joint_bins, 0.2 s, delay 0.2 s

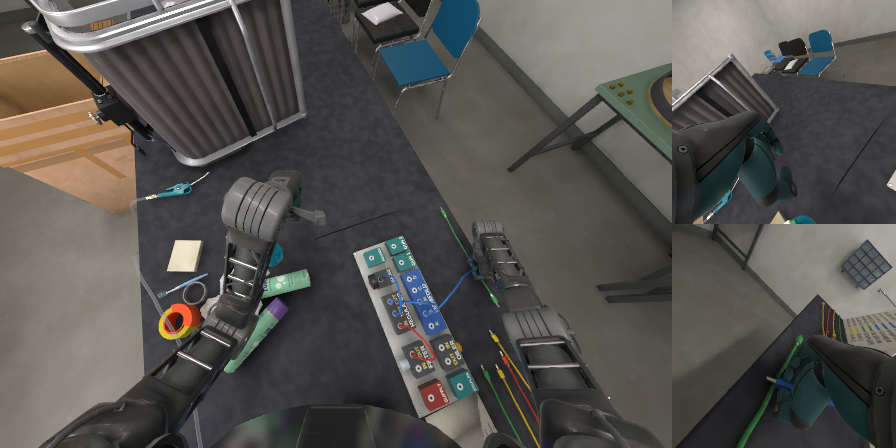R joints 22 33 -21 44 24 -96 143, 368 -539 7, -5 9 -99, -89 -46 0, 4, tips 17 32 106, 18 59 109, 6 44 75, -10 41 66. L joints 20 1 -27 131 -7 -115 23, 450 91 419, 0 0 -100, -100 0 0, 11, tips 18 -28 106, 18 -65 107, 6 -43 75, -10 -41 66. Torso joints 507. Base. Head 0 69. Camera 216 0 895, 36 0 -93, 0 -100 0

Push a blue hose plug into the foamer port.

125 130 130 137 129 123 129 0 128 131 127 128 124 126 128 128 126 128 128 127 128 128 128 128 128 128 128 30 128 128 128 128 128 128 128 128 128 128 128 128 128 128 128 128 128 128
